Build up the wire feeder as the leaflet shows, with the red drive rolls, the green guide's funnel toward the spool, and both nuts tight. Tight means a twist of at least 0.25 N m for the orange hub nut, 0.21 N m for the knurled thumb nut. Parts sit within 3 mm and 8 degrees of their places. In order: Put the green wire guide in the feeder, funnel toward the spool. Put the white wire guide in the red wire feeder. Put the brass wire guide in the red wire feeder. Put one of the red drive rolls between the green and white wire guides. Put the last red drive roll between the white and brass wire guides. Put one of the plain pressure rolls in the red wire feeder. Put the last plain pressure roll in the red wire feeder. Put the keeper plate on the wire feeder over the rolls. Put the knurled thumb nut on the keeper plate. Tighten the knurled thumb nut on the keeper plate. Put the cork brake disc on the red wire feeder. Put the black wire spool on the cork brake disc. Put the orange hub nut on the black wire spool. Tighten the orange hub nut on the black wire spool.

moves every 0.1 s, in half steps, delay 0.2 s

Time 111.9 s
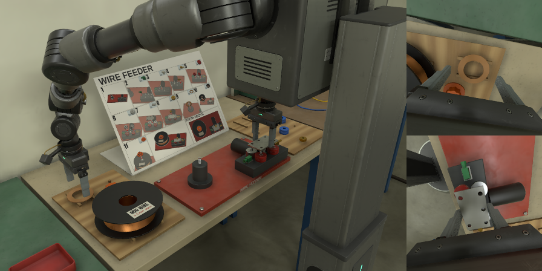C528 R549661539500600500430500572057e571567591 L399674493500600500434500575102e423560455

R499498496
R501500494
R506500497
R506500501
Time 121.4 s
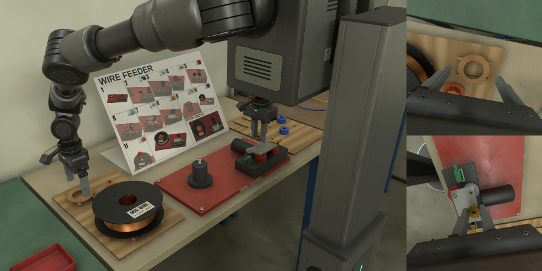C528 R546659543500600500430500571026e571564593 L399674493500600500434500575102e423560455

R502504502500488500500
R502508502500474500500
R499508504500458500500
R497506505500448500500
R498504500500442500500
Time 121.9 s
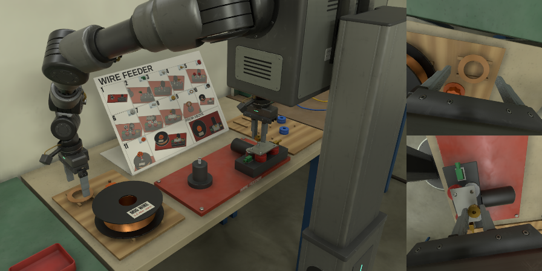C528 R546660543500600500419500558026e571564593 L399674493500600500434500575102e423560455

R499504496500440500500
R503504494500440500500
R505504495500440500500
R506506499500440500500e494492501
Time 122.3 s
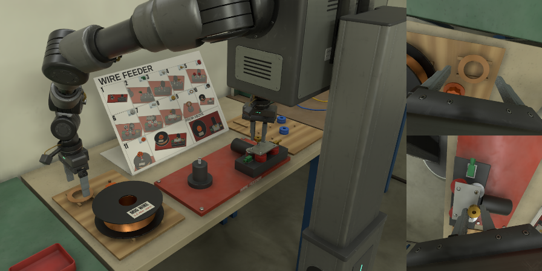C528 R546660543500600500402500520026e570563593 L399674493500600500434500575102e423560455

R505506503500440500500
R501508504500440498500
R498506500500444498500
R498504500500452500500
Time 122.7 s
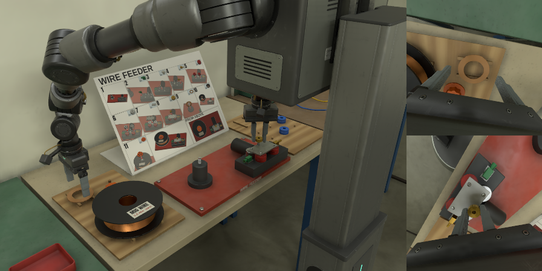C528 R546661543499600500402499483026e569562593 L399674493500600500434500575102e423560456

R498504498500464500500
R500502498500480500500
hold
hold
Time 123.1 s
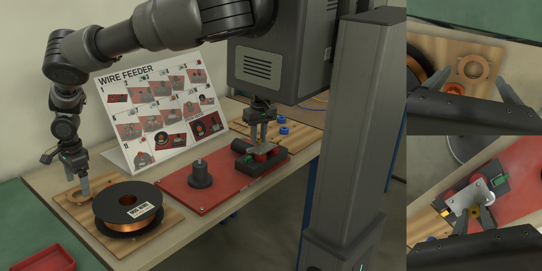C528 R546662543500600500412500453026e568562592 L399674493500600500434500575102e423560456

R500502500
R500506500
R502508500
R502506500500508500500
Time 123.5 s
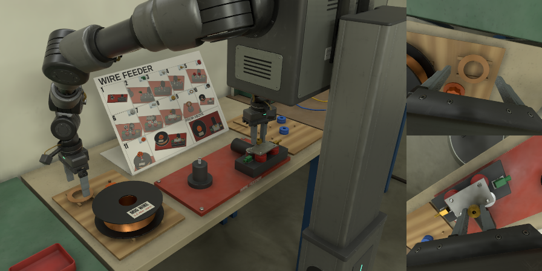C528 R546663543500600500412500452026e568562592 L399674493500600500434500575102e423560456

R500504500500550500500
R502506500500596500500
R502504500500620500500
R502504498500626500500e514518498
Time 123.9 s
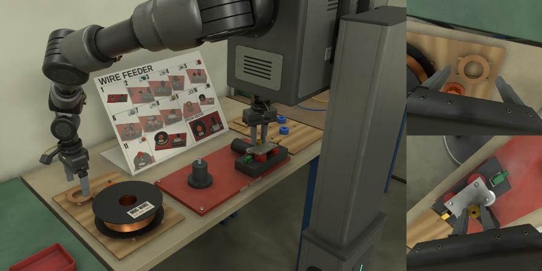C528 R546663543500600500400500494026e570564592 L399674493500600500434500575102e423560456

R502504498500626500500
R502504498500628500500
R502504498500626500500
R500504498500626500500e512516496
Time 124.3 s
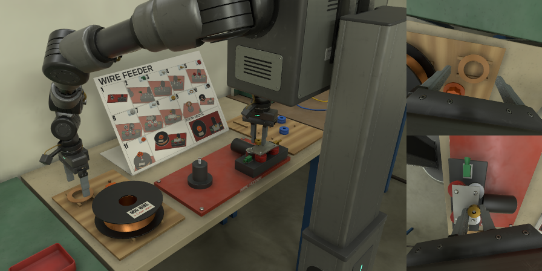C528 R546663543500600500424500565026e573567592 L399674493500600500434500575102e423560455

R500504498500628500500
R500504498500628500500
R500504498500628500500
R500504498500626500500
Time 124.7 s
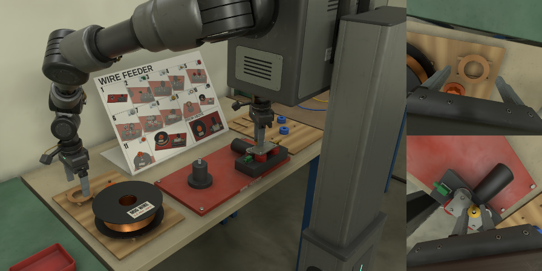C528 R546663543500600500504500600026e576570591 L399673493500600500434500575102e423560455

R500504498500626500500e509514495
R498504498500626500500
R498504498500626500500e502506498
R498504500500628500500e496498499
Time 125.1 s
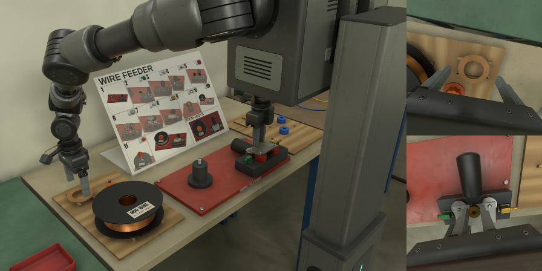C528 R546663543500600500586500551026e578573591 L399673493500600500434500575102e423560455

R498504500500626500500
R498504500500628500500
R498504500500628500500e496500499
R498504502500628500500e488492502
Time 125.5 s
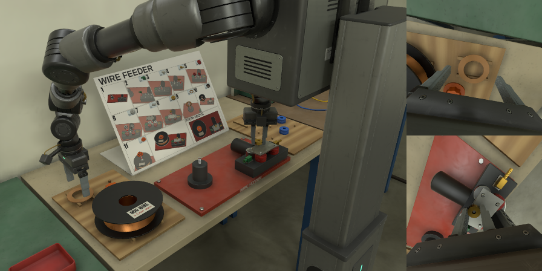C528 R546663543500600500597500476026e579574590 L399674493500600500434500575102e423560455

R500504502500628500500
R500504502500626500500
R500504502500626500500e498498498
R500504502500626500500
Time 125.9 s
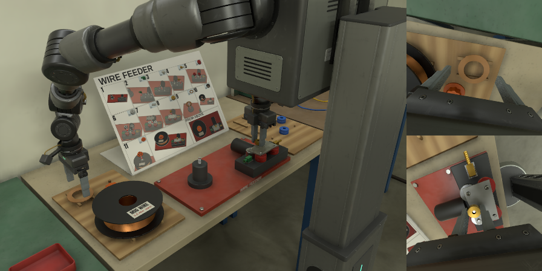C528 R546663543500600500532500405026e579574590 L399674493500600500434500575102e423560455

R500504502500626500500e500502498
R500504500500618500500
R500504500500576500500
R500504500500532500500
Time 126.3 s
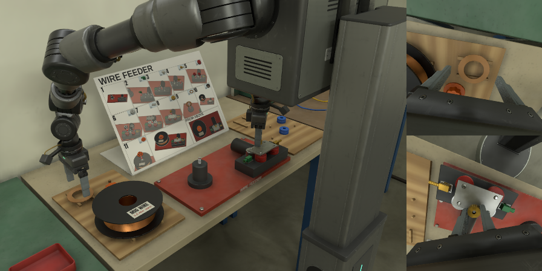C528 R546663543500600500458500409026e578574590 L399674493500600500434500575102e423560455

hold
hold
R500504500500502500515
R500504500500494500510
R500504500500454500500
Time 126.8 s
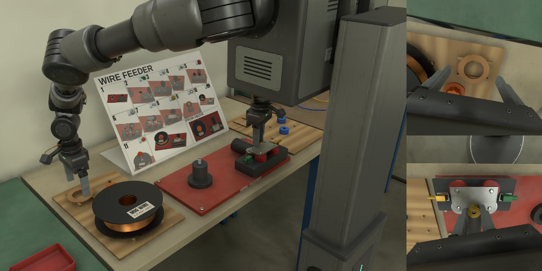C528 R546663543500600500446500416026e579574590 L399673493500600500434500575102e423560455

R500500498500408500500
R500496498500382500500e487482506
R502496498500376500500
R502496500500376500500
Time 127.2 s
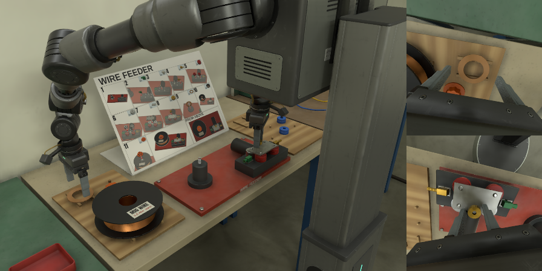C528 R546664543500600500485500401036e578573590 L399674493500600500434500575102e423560455

R502500500500376500500e486484504
R500500502500378500500
R500500500500376500500
R500500500500376500500
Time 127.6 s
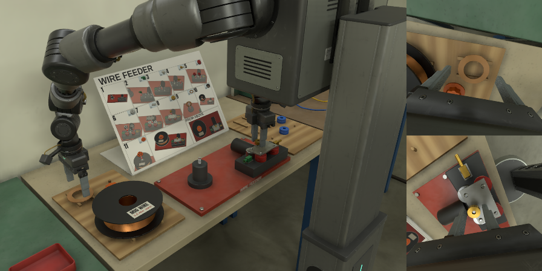C528 R546663543500600500566500425036e575569591 L399674493500600500434500575102e423560455

R500500500500378500500e484484502
R502500500500378500500
R500498500500378500500
R500500500500376500500
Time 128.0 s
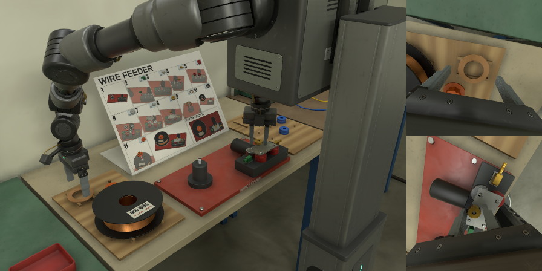C528 R546663543500600500599500514036e572566592 L399673493500600500434500575102e423560455

R500500500500376500500e482484500
R500500500500376500500
R500500500500378500500
R500500500500378500500
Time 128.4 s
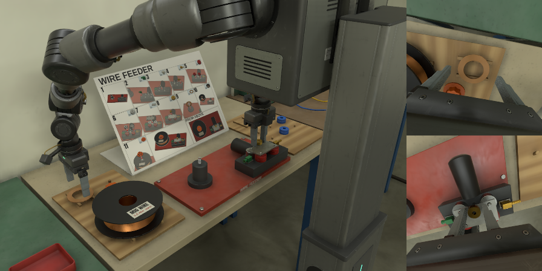C528 R546663543500600500561500579036e569564592 L399673493500600500434500575102e423560455

R500500500500376500500e496496501
R502500500500376500500
R500500500500378500500
R500498500500378500500e504502501
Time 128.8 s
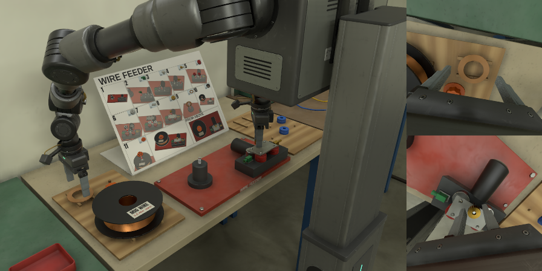C528 R546663543500600500478500598036e567562592 L399674493500600500434500575102e423560455

R500498500500376500500
R502500500500378500500
R500500500500378500500
R500500500500376498500
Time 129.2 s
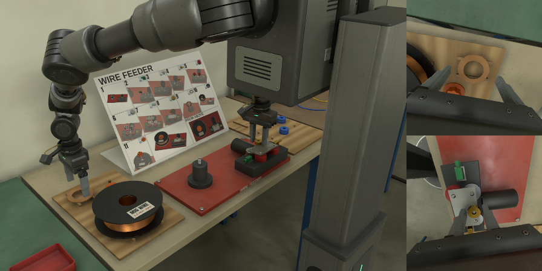C528 R546663543500600500407499536036e567562592 L399673493500600500434500575102e423560455

R500500498500386498464
R500500500500424500500
R500500500500476500500
R498500500500544500500
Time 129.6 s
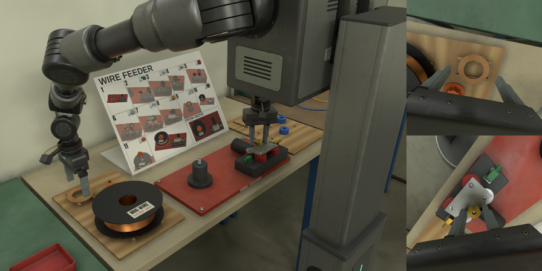C528 R546663543500600500406500466031e564559592 L399674493500600500434500575102e423560455

R498500500500594500500
R500500500500620500500
R500500500500626500500
R500500500500626502500e518514502
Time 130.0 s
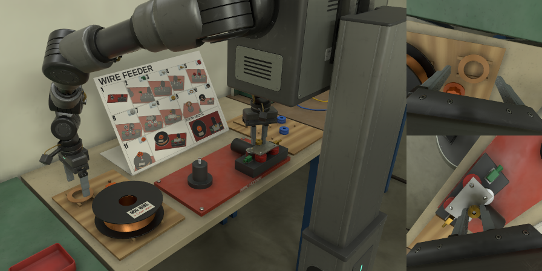C528 R546663543500600500400500503026e567562592 L399673493500600500434500575102e423560455

R500500500500624502500
R500500500500624500500
R500502500500624500500
R500502500500626500500
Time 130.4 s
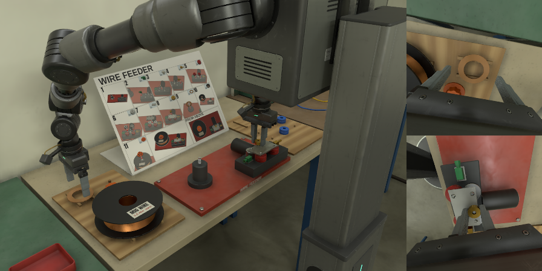C528 R546663543500600500439500579026e570565592 L399674493500600500434500575102e423560455

R500500500500626500500e514512498
R500502500500626500500
R500502500500624500500
R500502500500626500500
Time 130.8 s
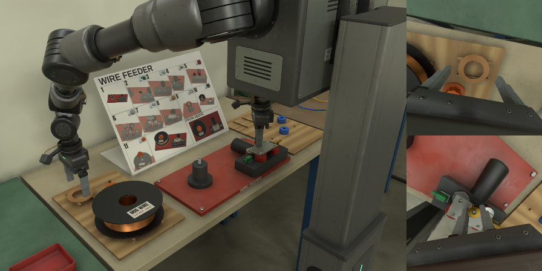C528 R546663543500600500533500594026e573568592 L399673493500600500434500575102e423560455

R500500502500626500500e510512497
R500500502500624500500
R500500502500624500500
R500500500500624500500
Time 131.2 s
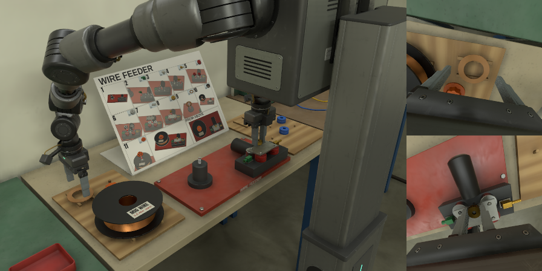C528 R546664543500600500594500533026e576571591 L399674493500600500434500575102e423560455

R500500500500626500500
R500500500500626500500e498500498
R500500500500626500500e488490502
R500500500500624500500
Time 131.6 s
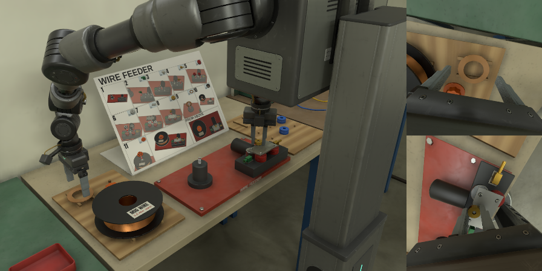C528 R546664543500600500586500448026e578573590 L399673493500600500434500575102e423560455

R500500500500624500500
R500500500500624500500e498498500
R500502502500626500500e492490503
R500502500500626500500
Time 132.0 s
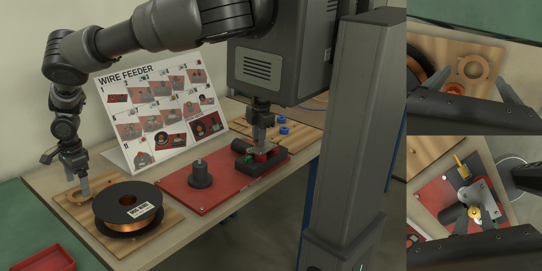C528 R546664543500600500514500401026e578573590 L399673493500600500434500575102e423560455

R500500500500618500500
R500500500500576500500
R500500500500528500500
R500500500500506500500
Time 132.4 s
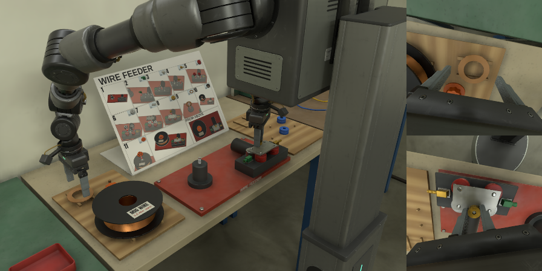C528 R546664543500600500442500418026e579574590 L399674493500600500434500575102e423560455

hold
hold
R500500500500500500515
R500500500500494500510
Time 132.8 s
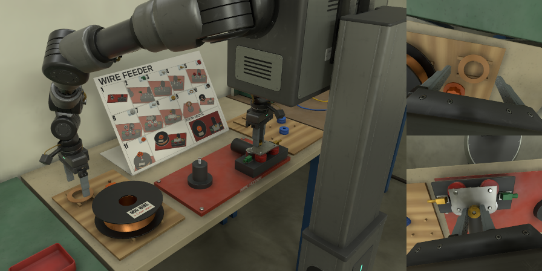C528 R546664543500600500440500420026e579574590 L399674493500600500434500575102e423560455

R500502500500452500500e494492503
R500502500500406500500
R500500500500380500500
R500498500500376500500e489484506
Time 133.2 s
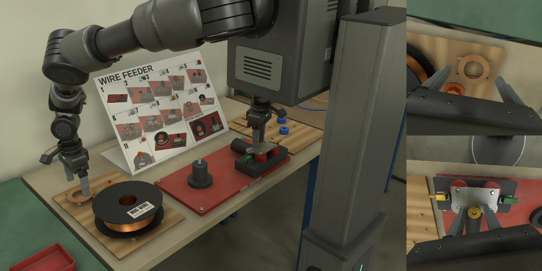C528 R546664543500600500469500405036e578573590 L399673493500600500434500575102e423560455

R502498500500376500500
R500498500500376500500
R500500500500376500500e484484504
R500500500500376500500
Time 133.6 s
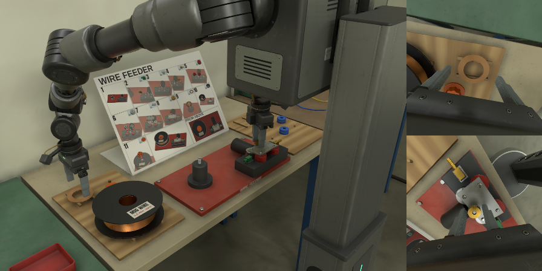C528 R546664543500600500562500422036e576570591 L399674493500600500434500575102e423560455

R500500500500374500500
R502500498500374500500
R500500500500374500500e482482502
R500498500500376500500
